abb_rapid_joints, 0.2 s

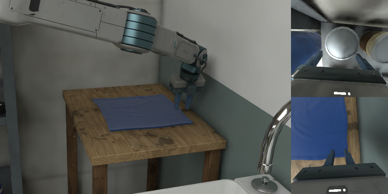R joints -13 75 42 104 -60 -54, 329 -908 912, 27 0 -96, -2 -100 -1, 31. L joints 43 23 66 18 -110 -10, 684 463 980, 0 0 -100, 0 -100 0, 110. Torso joints 844. Camera -880 -326 1439, 88 -32 -35, -33 -94 4
T_ROB_R: MoveAbsJ [-13.5,75.2,42.3,104.4,-60.4,-54.1], vmax, fine, tool0;
T_ROB_R: g_MoveTo 31.0;
T_ROB_L: MoveAbsJ [43.3,22.8,65.5,17.6,-110.3,-9.9], vmax, fine, tool0;
T_ROB_L: g_MoveTo 110.0;
Set_torso [844.2];

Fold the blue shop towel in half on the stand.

T_ROB_R: MoveAbsJ [-14.4,73.4,36.6,111.7,-57.6,-63.2], vmax, fine, tool0;
T_ROB_L: MoveAbsJ [43.4,22.8,65.4,17.5,-110.2,-9.9], vmax, fine, tool0;
